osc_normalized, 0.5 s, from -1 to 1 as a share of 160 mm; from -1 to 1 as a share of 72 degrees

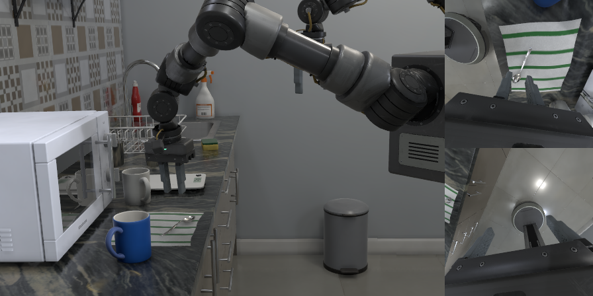R 454 53 321, 0 0 -100, 0 -100 0, 110. L 509 505 115, 4 -11 -99, 90 43 -2, 28. Camera -552 1252 482, 74 -63 -21, -65 -76 -3

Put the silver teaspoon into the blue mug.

[0.000, 0.000, 0.000, 0.000, 0.000, 0.000, -1.00, 0.063, 0.014, -0.139, -0.010, -0.008, -0.082, 0.48]
